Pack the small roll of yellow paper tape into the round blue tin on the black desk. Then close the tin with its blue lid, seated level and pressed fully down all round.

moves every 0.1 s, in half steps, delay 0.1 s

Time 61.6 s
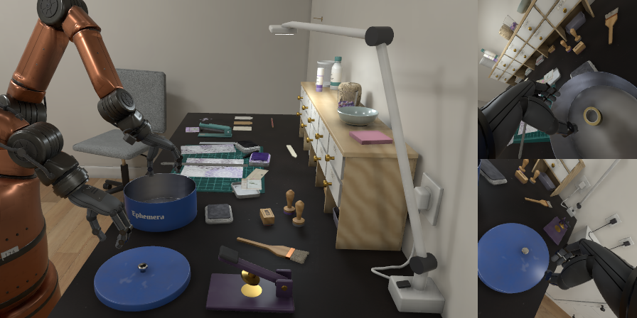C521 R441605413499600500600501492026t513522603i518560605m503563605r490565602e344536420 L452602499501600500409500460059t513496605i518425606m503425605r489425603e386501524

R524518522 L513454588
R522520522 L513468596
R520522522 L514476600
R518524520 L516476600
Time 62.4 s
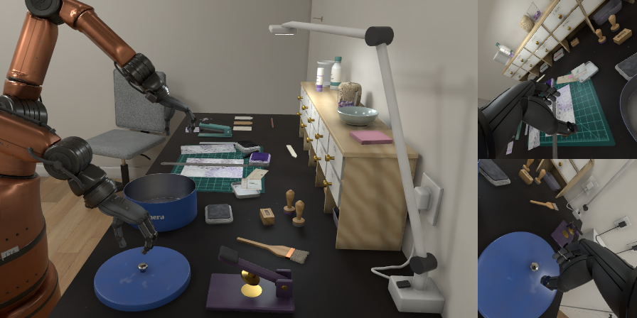C521 R450614421500600500600500492038t513514605i518564605m503565605r490565602e352545427 L458587538500600500409500459059t513496605i518425606m503425605r489425603e371498540

R507528509 L513480590
R505526507 L512482582
R504516502 L510486565
R502512502 L507488547
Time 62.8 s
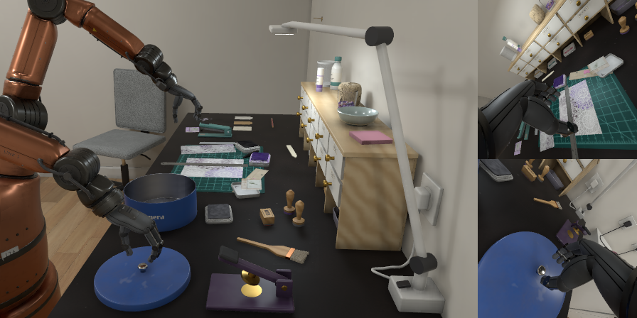C521 R452621423500600500600500492038t513514605i518564605m503565605r490565602e355550429 L461583557500600500409500459059t513496605i518425606m503425605r489425603e371498541

L504492524
L501498508
hold
hold
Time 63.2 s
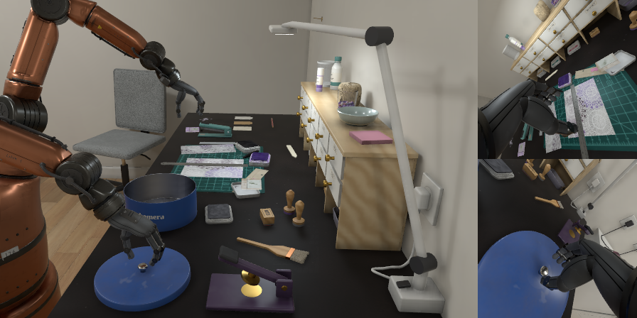C521 R452622424500600500600500492038t513514605i518564605m503565605r490565602e355551429 L463581564500600500409500459059t513496605i518425606m503425605r489425603e372499541

R500500500
R500504500
R498510500
R498512498
R498512498
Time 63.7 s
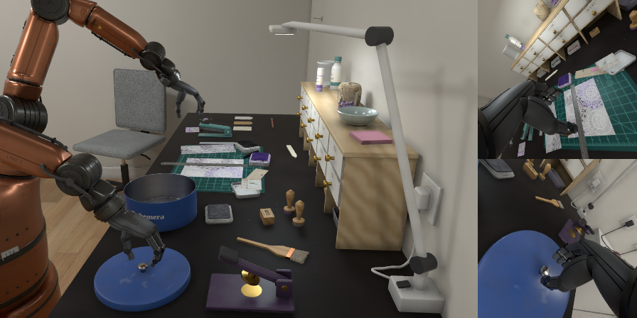C521 R453623424500600500600500492038t513514605i518564605m503565605r490565602e355552429 L463581564500600500409500459059t513496605i518425606m503425605r489425603e372499541

R500510500
R500512500
R500510500
R498510500
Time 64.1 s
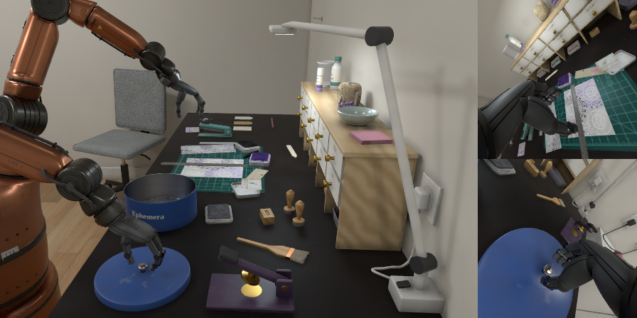C521 R452626424500600500600500492038t513514605i518564605m503565605r490565602e356553429 L463581564500600500409500459059t513496605i518425606m503425605r489425603e372499541

R500510500
R500512500
R500510500
R498512500
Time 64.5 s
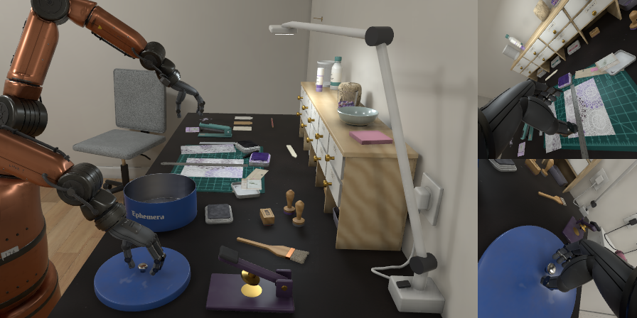C521 R452628423500600500600500492038t513514605i518564605m503565605r490565602e356555429 L463581564500600500409500459059t513496605i518425606m503425605r489425603e372499541

R500512500
R500500500
Ri500501500
hold
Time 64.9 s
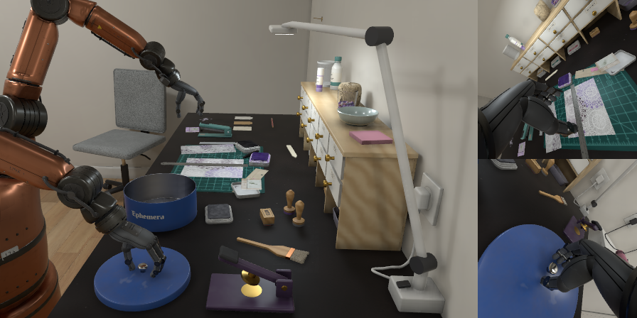C521 R452629423500600500600500492038t513514605i518564605m503565605r490565602e356555429 L462581564500600500409500459059t513496605i518425606m503425605r489425603e372499541

hold
Ri500501500
hold
Rt500502500i500499500m500499500r500499500
Rt500505500i500495500m500495500r500495500
Rt500505500
Rt500505500i500495500m500495500r500495500
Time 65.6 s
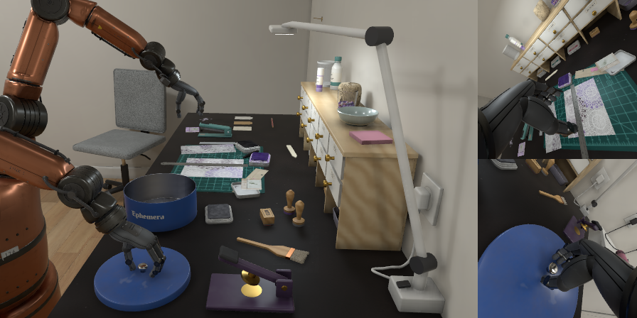C521 R453629423500600500600500492033t513516605i518562605m503562605r490562602e356555429 L463581564500600500409500459059t513496605i518425606m503425605r489425603e372499541

Rt500505500i500495500m500495500r500495500
Rt500505500i500495500m500495500r500495500
Rt500505500i500494500m500495500r500494500
Rt500506500i500494500m500495500r500494500
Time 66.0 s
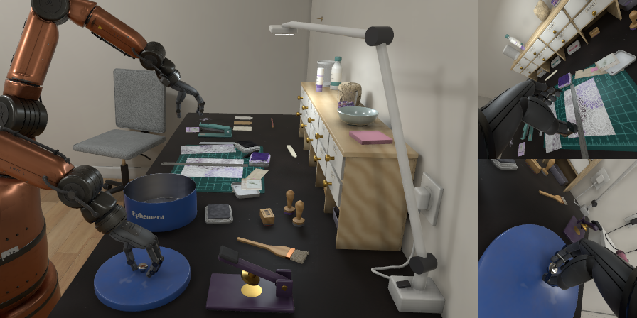C521 R452629423500600500600500492023t513520605i518556605m503556605r490556602e356555429 L462581564500600500409500459059t513496605i518425606m503425605r489425603e372499541

R500500500t500506500i500494500m500495500r500494500
Rt500507500i500494500m500495500r500494500
Rt500503499i500494500m500495500r500494500
Ri500499500m500495500r500494500
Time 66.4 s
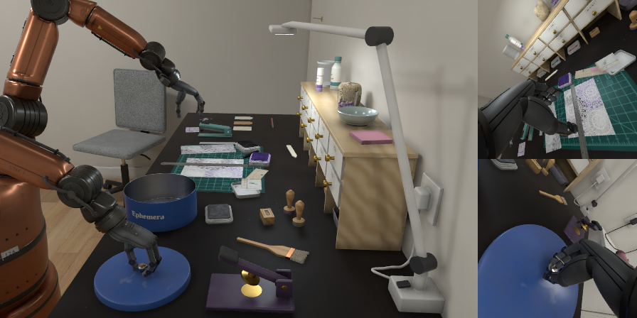C521 R452629423500600500600500492014t513523606i518550606m503550606r490549603e356555429 L462581564500600500409500459059t513496605i518425606m503425605r489425603e372499541

Rr500494500
Rt500512497i500494498m500499499
Rt501518495i499490497m500498498
Rt502522493i499487495m500497497
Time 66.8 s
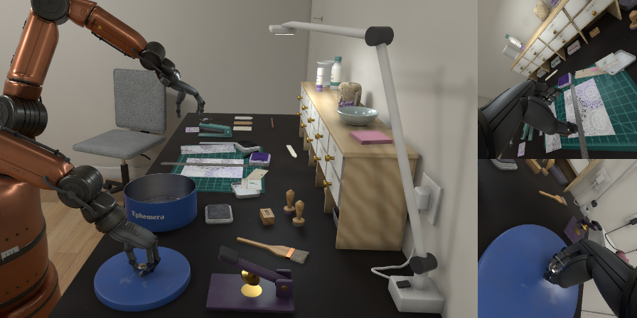C521 R452629423500600500600500492012t513524605i518549606m503548606r490542603e356555429 L463581564500600500409500459059t513496605i518425606m503425605r489425603e372499541

Rm500496498
R500492500
R498478500
R500456502t502519494
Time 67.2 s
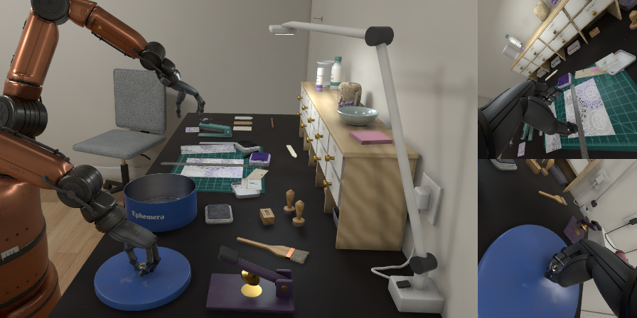C521 R452628423500600500600500492010t512526605i518549606m503548605r490542603e356555429 L463581564500600500409500459059t513496605i518425606m503425605r489425603e372499541

R500438502
R499422506
R498410516
R498412536
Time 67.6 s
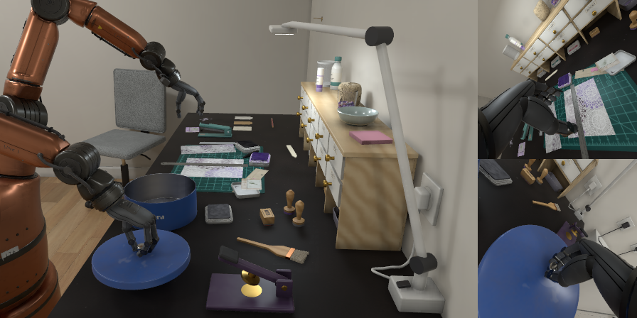C521 R452615424500600500600500492010t512526605i518549606m503548605r490542603e354548429 L463581563500600500409500459059t513496605i518425606m503425605r489425603e372499541

R498424558
R496448578
R495470592
R497490596
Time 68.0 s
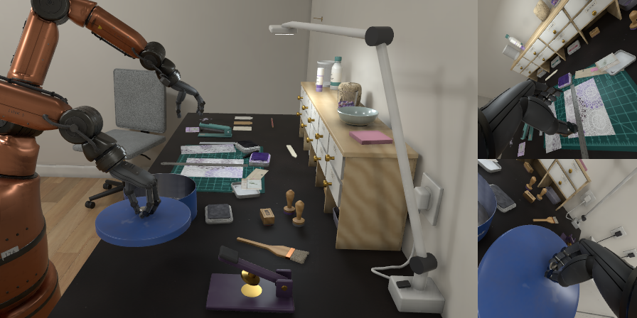C521 R452601438500600500600500492010t512526605i518549606m503548605r490542603e352538436 L463581564500600500409500459059t513496605i518425606m503425605r489425603e372499541

R497498596
R496502600
R496500600
R496502600
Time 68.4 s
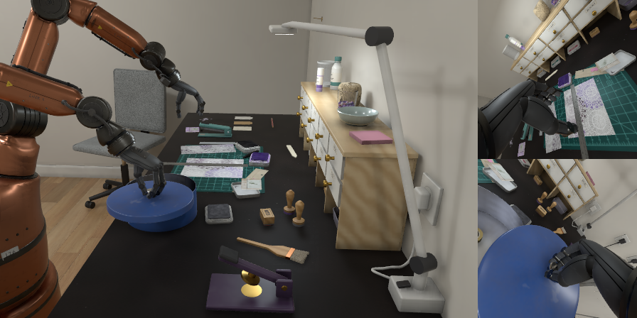C521 R451601459500600500600500492010t512526605i518549606m503548605r490542603e353533448 L463581564500600500409500459059t513496605i518425606m503425605r489425603e372499541

R496502598
R497502588
R497500574
R497500554
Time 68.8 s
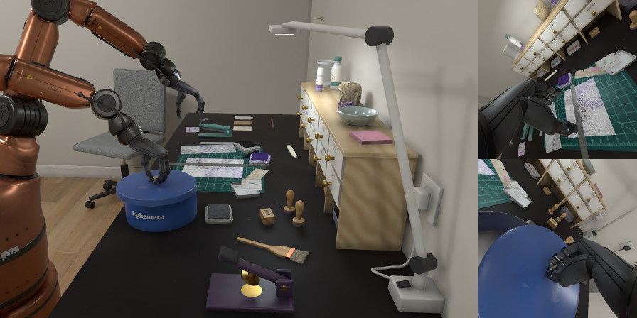C521 R451601479500600500600500492010t512526605i518549606m503548605r490542603e354533461 L463581564500600500409500459059t513496605i518425606m503425605r489425603e372499541

R498500536
R498500520
R499498508
hold
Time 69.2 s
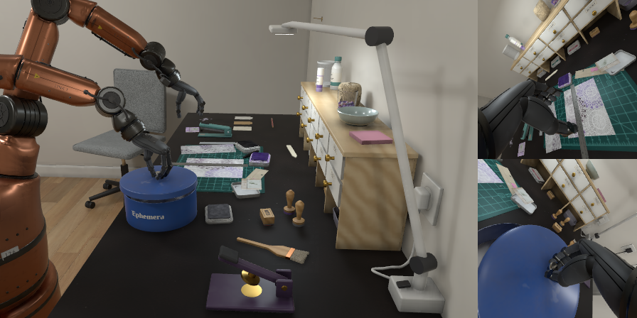C521 R450602486499600500600501492010t512526605i518549606m503548605r490542603e354534467 L463581564500600500409500459059t513496605i518425606m503425605r489425603e372499541

Rt503518494m501495497
hold
R497500510500500498500
R493500527502500498500
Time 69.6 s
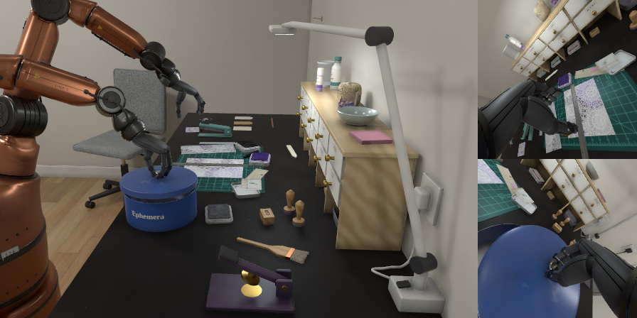C521 R450602486500600500600500492010t512526605i518549606m504548605r490542603e354534467 L463581564500600500409500459059t513496605i518425606m503425605r489425603e372499541

R490506537504500496500
R490518537504500496500
R493522527
R497518512
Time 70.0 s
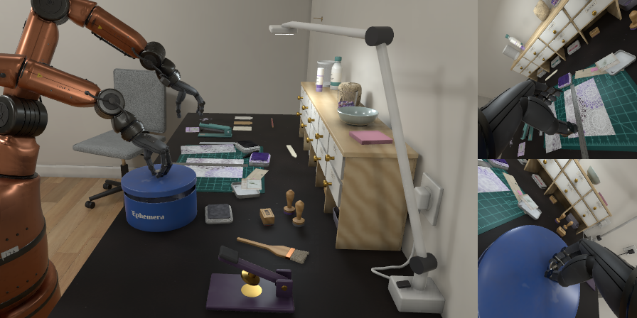C521 R449604494502600503600498492010t513526605i518549606m504548605r490542603e353533471 L463581564500600500409500459059t513496605i518425606m503425605r489425603e372499541

R500510502
hold
hold
hold
R500500500502500500500
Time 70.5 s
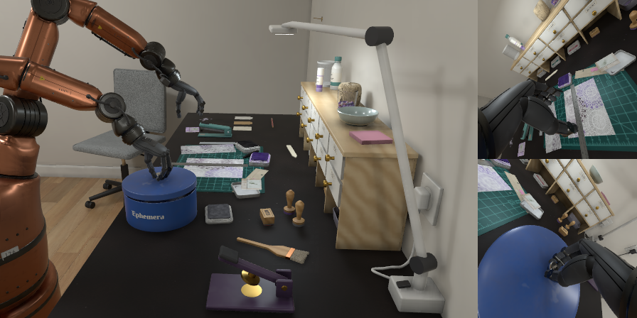C521 R449606494502600503600498492010t513526605i518549606m504548605r490542603e354534472 L463581564500600500409500459059t513496605i518425606m503425605r489425603e372499541

R500500500504500502500
R500502500
R500506500
R500510500
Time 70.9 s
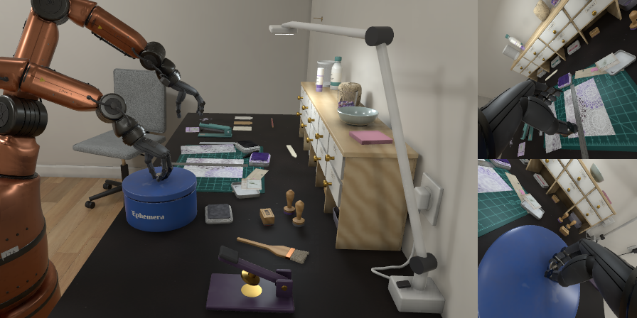C521 R449607494501600505600500492010t513526605i518549606m504548605r490542603e354535471 L463581564500600500409500459059t513496605i518425606m503425605r489425603e372499541

R500510500
R500510500
R500510500
R498510500t504518494i499487495m500495498
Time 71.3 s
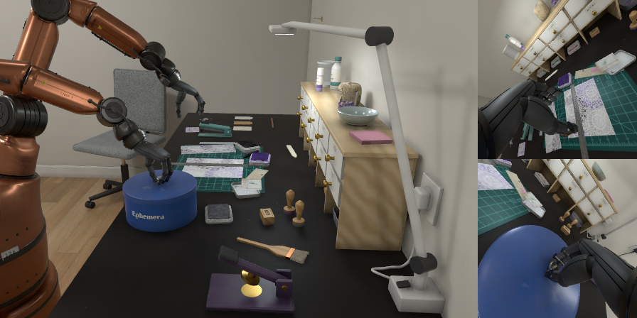C521 R449610494501600504600500492010t513526605i518549606m504548605r490542603e355536471 L463581564500600500409500459059t513496605i518425606m503425605r489425603e372499541

R498510500
R500510500
R500510500
R498498500
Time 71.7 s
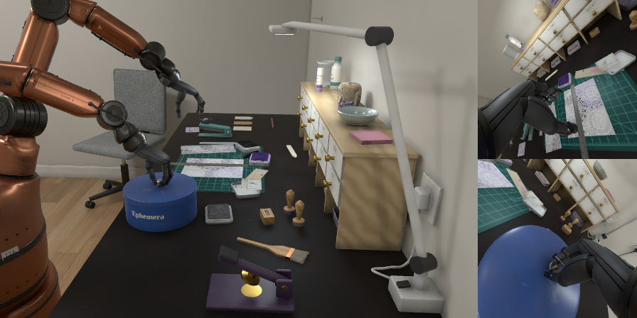C521 R449611494501600504600499492010t513526605i518549606m503548605r490542603e355537472 L462581564500600500409500459059t513496605i518425606m503425605r489425603e372499541

hold
hold
hold
hold
hold
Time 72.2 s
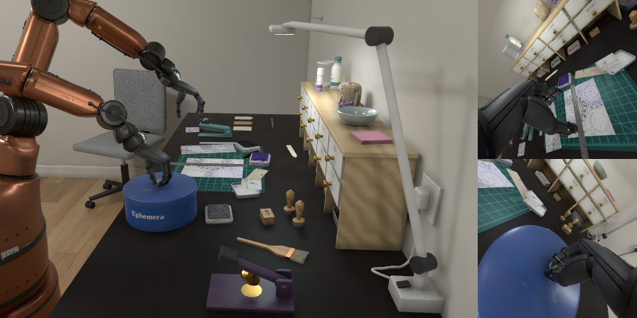C521 R449611494501600504600500492010t514526605i518549606m503548605r490542603e355536472 L463581564500600500409500459059t513496605i518425606m503425605r489425603e372499541

R500502500
R500506500
R500510500
R500512500
R500512500
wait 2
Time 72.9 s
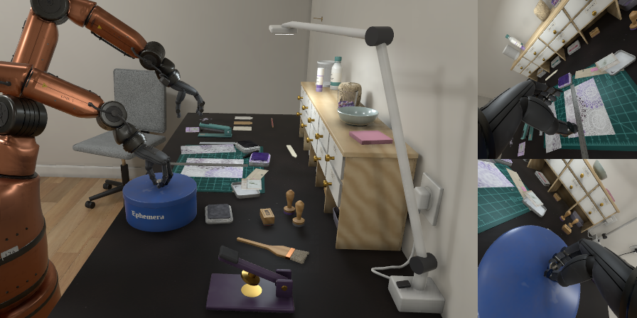C521 R449612494501600505600499492010t513526605i518549606m503548605r490542603e355537472 L462581564500600500409500459059t513496605i518425606m503425605r489425603e372499541

R500510500t501509498i499493498m500498499
R500506500t500501500i500499500m500499500
R500502500t500498500i500502500m500502500r500502500
Rt500496500i500504500m500504500r500505500
R498500500t500490499i500512499m500511499r500516500
R498498500t500477499i500523499m500524499r500526500
R500488500t500471498i499526498m500524500r500528500
